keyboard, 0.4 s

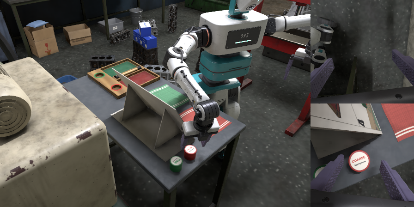R 159 742 701, -6 95 30, 98 -1 21, 79. L 759 669 1083, 0 100 0, 75 0 -66, 128. Base. Camera 816, 0 60 80, 100 0 0

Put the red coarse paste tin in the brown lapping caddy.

R> a1 f4
